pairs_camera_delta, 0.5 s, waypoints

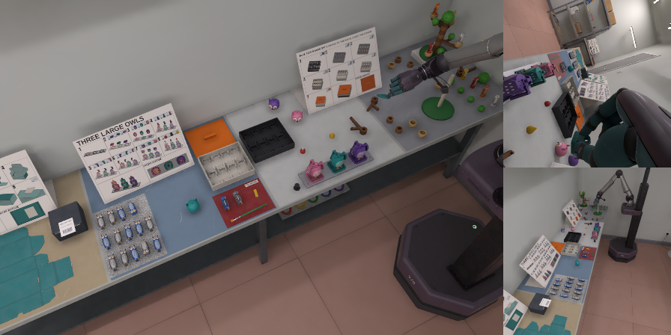R 584 -307 1770, -56 30 77, -68 36 -64, 0, tips 15 37 124, 16 59 125, 7 44 67, -10 42 60, -21 41 54. Base. Camera 1526, -5 -58 -81

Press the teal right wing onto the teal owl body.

position x=-89 y=+65 z=-41 rotation rx=-24.4 ry=+13.0 rz=+26.8 thumb thumb_x=+1 thumb_y=+4 thumb_z=-2 index index_x=+1 index_y=-5 index_z=-1 middle middle_x=+0 middle_y=+0 middle_z=+0 ring ring_x=+0 ring_y=+0 ring_z=-2 little little_x=+0 little_y=+0 little_z=-1
